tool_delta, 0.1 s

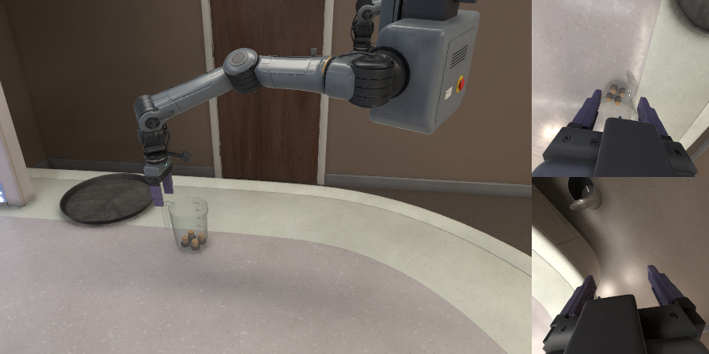R 376 552 1837, 0 100 0, 59 0 80, 94. L -326 717 1201, 4 100 -1, 20 0 98, 66. Base. Camera 1809, -1 48 88, 100 2 0

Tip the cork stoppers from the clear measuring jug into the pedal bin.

L506511512500501517500 B500500500
